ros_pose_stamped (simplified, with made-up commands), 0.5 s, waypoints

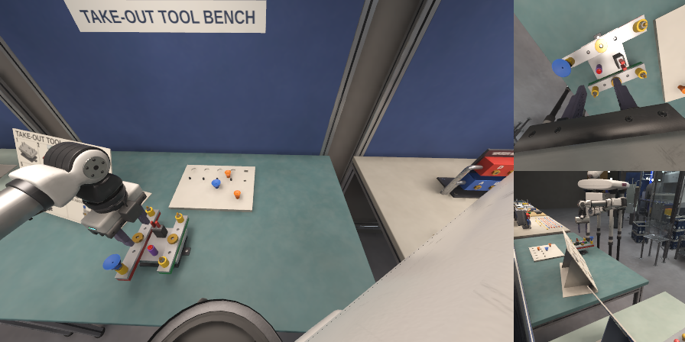R 597 103 186, -1 0 -100, 73 -69 -1, 49. Base. Camera 242 -40 628, 62 -35 -70, -49 -87 0
pose: {position: {x: 0.5970, y: 0.1032, z: 0.1864}, orientation: {x: -0.918, y: -0.397, z: 0.002, w: 0.003}}
gripper: {position: 0.0494}
base: {forward: 0.0000, left: 0.0000, turn_left: 0.000}

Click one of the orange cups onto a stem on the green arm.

pose: {position: {x: 0.6535, y: -0.0732, z: 0.1353}, orientation: {x: -0.918, y: -0.397, z: 0.002, w: 0.002}}
